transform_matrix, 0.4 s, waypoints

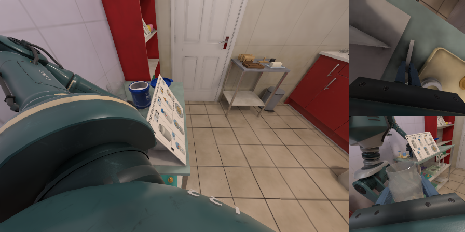R 285 -274 110, -23 97 -10, 97 23 1, 64. L 174 453 22, -5 -13 -99, -90 43 -1, 9. Base. Head 50 42. Camera 83 64 538, 48 57 -67, 77 -64 0
right matrix: -0.036 0.973 -0.229 0.285 0.092 0.231 0.969 -0.274 0.995 0.014 -0.098 0.110; gripper: 0.064
left matrix: -0.427 -0.903 -0.051 0.174 -0.893 0.430 -0.130 0.453 0.139 -0.010 -0.990 0.022; gripper: 0.009
base: 0.000 0.000 0.000
head: 0.872 0.735

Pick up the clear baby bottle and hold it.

right matrix: -0.036 0.973 -0.229 0.284 0.092 0.231 0.969 -0.274 0.995 0.014 -0.098 0.110; gripper: 0.054
left matrix: -0.428 -0.902 -0.051 0.174 -0.893 0.431 -0.129 0.453 0.139 -0.009 -0.990 0.021; gripper: 0.028
